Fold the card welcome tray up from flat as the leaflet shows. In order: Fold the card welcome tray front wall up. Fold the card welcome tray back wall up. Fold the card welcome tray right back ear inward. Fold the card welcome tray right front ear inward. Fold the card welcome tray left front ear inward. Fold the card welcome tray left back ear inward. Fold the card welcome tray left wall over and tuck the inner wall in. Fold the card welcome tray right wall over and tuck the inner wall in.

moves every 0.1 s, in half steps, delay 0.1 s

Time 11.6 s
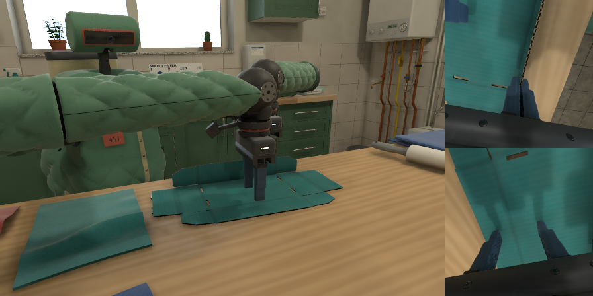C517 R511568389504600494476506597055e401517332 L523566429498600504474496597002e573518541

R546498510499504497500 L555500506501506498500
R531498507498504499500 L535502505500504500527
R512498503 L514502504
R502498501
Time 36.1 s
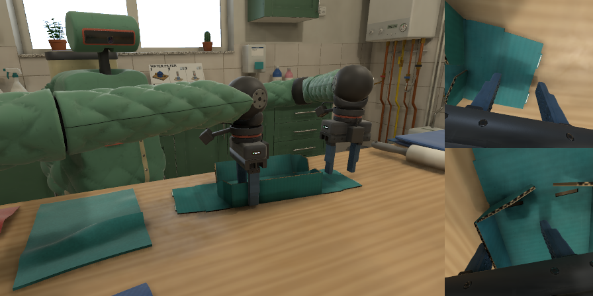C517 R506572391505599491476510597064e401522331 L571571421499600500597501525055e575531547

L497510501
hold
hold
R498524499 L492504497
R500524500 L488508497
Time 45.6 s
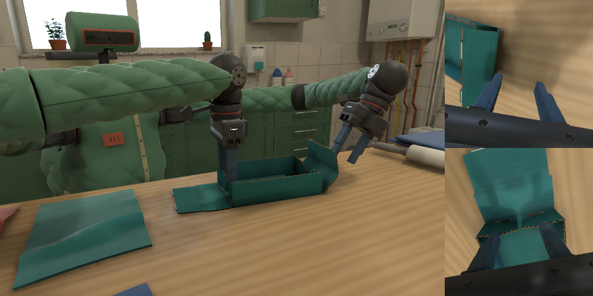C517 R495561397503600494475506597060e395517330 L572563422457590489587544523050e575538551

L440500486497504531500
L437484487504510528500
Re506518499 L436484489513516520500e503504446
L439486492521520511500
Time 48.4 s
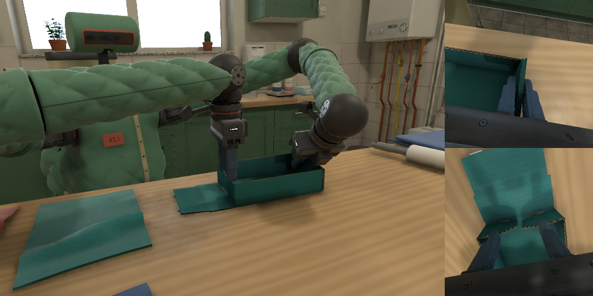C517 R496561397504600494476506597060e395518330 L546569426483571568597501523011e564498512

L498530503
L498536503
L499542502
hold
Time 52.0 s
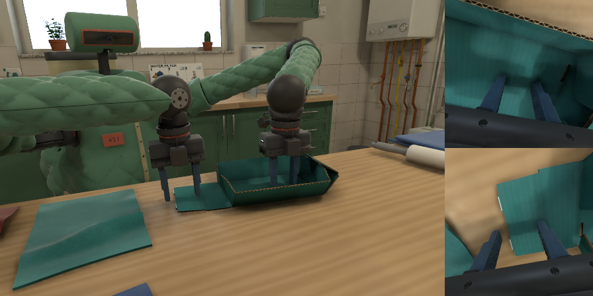C517 R469571396500600498597501525055e365515325 L534574411504600501596495526040e566496531

hold
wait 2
R502498501
hold
R501498503
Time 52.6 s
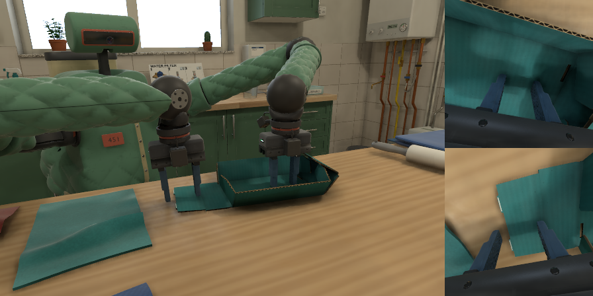C517 R469571396500600497597501525055e365515325 L534574411504600502596495526040e566496530

hold
hold
R499478509500504500500e508488503
R503456518500502500524
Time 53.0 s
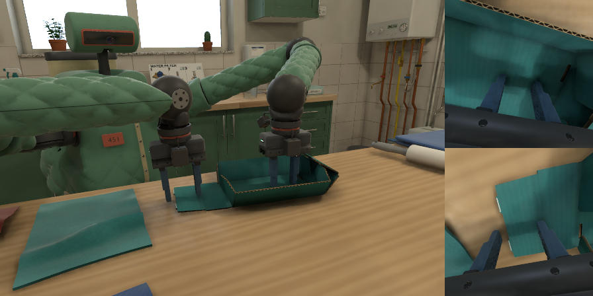C517 R469571397500600498597501525055e365515325 L534574411504600502596495526040e566496530

R514434516499470502500
R525428509497434501540e532484508
R539438510497410501540
R548456514496398502522e566504511
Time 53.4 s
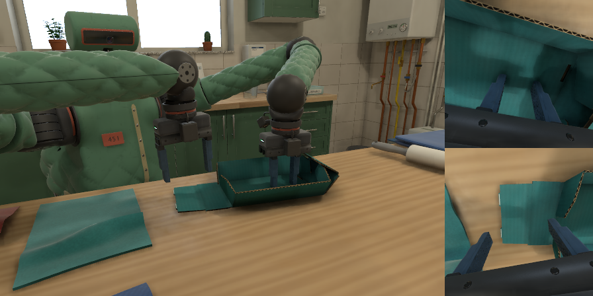C517 R473557398501600496585501553098e369509326 L534574411504600501596495526040e566495530

R555478513496392502500
R555490513496390502500e576524510
R550500510496396502500
R542504508496408502500e557526510
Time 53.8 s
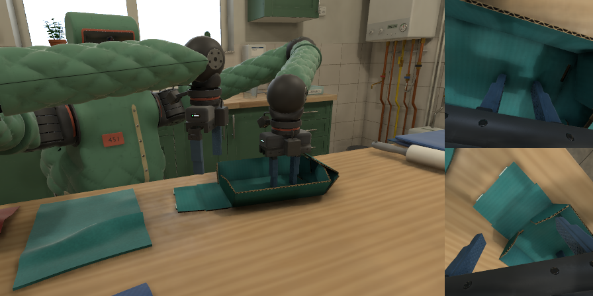C517 R485553397502600495521504598109e383511328 L534574411504600501596495526040e566496530

R527510505497434501500
R514512504498462499500
R505516503498482499500
R500520500
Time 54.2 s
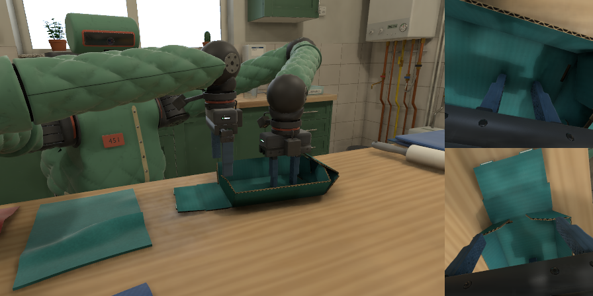C517 R492556396504600495479506598109e392515330 L534574411504600501596495526040e566496530

R499518502
R499516502500502500473
R501516506
R503518507503500499460 L499504502
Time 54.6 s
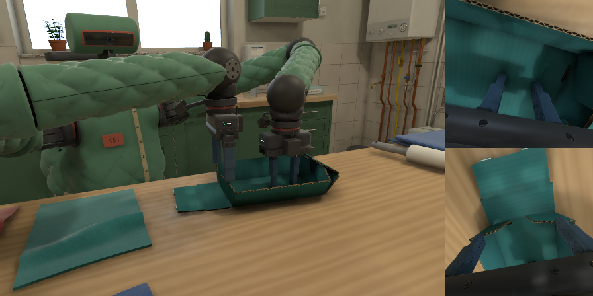C517 R493558397504600493479508597101e393517330 L534574411504600501596495526040e566496530

R507520507504500500470 L499484502
R509516508 L499456502e497486498
R509514508 L500420500500504500500
R507516507 L506394499500508500515e488468504
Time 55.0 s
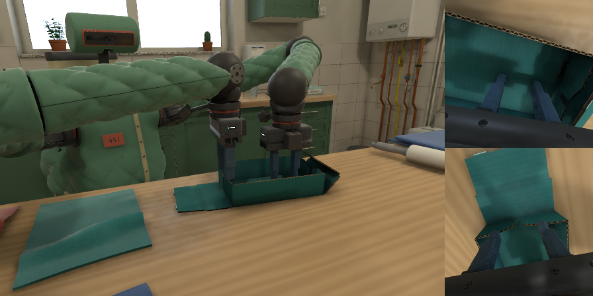C517 R495560398504600494479506597059e395518330 L534569411504600501597496526040e566494531

R503516507 L521394504497506508500
L545410511497502517500
R500516504500500500500 L572446521494500525500e514532542
L590482526492500532500
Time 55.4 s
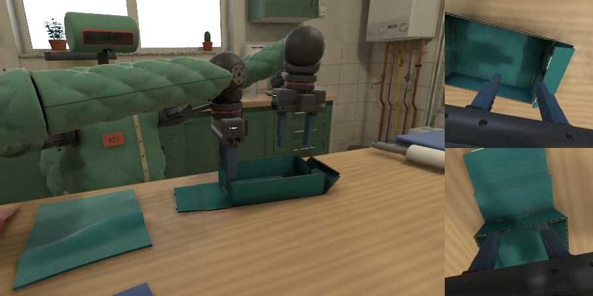C517 R496561398504600495478506597058e396518330 L541549412496600499597504522055e564491537

L596512527490498539500
L591530524491498541500e526576530
L578546523489500540500
L561552519490500539500
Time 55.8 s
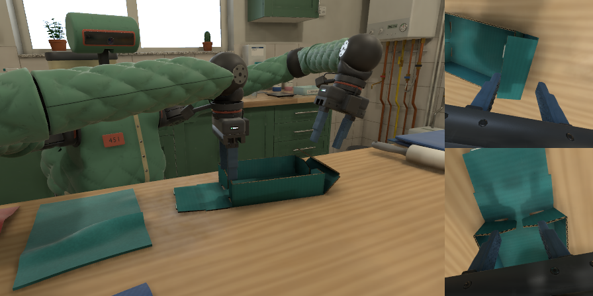C517 R496561398503600495478506597058e396518330 L561553417468594492592533522055e569504548

L536550511492500532500e523596500
L515544502493500526500e522608490
L502526501497500517500
L497508501
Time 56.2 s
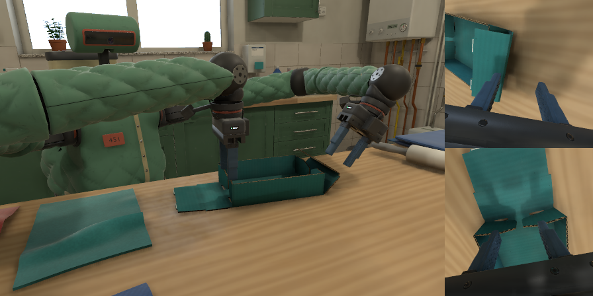C517 R496561398504600495478506597058e396518330 L569564420448584488582554519055e574522551

hold
R495514504
hold
hold
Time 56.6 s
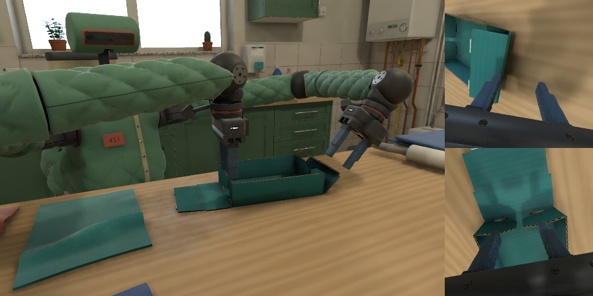C517 R496561398504600495478506597058e396518330 L568565420446583487581555519055e574525552

hold
L468492494503504511500
L439488488507508523500
L429486489513514520500
L435484495520518510496
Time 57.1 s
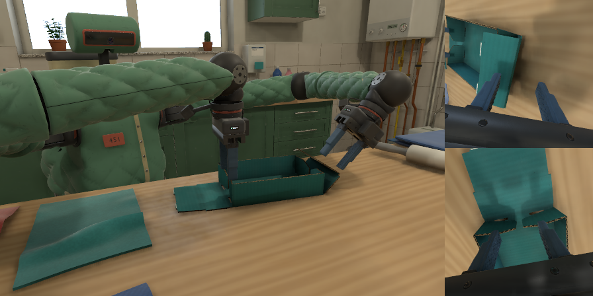C517 R496561398504600495478506597058e396518330 L562564418440579491577561518055e574527549

L438488497524522499500
L446496499527520491494
L456504503528518485500
L467510508528516478495e492470438
